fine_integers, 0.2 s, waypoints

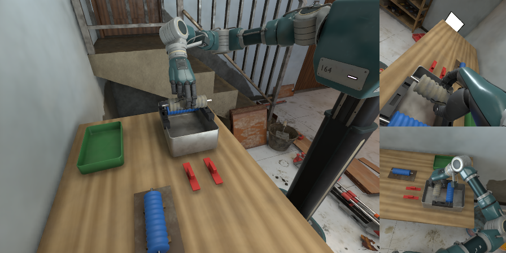R 502 -153 159, 0 1 -100, 3 100 1, 38, tips 15 21 124, 24 74 125, 6 74 125, -10 42 57, -22 41 52. Camera 646 364 432, -23 -79 -57, -96 29 -1
50158,-15274,15883,480,31364,96,3788,1476,2130,12442,2381,7419,12542,602,7415,12523,-1034,4158,5691,-2170,4111,5172

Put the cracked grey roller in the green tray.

51517,-15489,17138,2927,31123,320,2334,1629,4309,11923,2272,6246,12332,562,6341,12221,-1056,4175,5680,-2143,4149,5124
